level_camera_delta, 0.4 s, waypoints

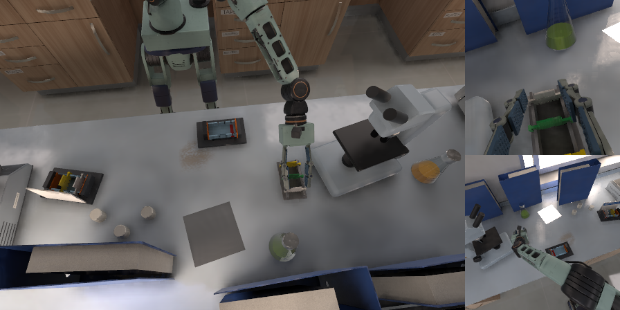R 195 765 282, 7 62 -78, -100 0 -9, 54. Base. Camera 831, -1 90 44, 100 1 0

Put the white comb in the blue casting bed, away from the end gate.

R500510492500500500500 B500500500
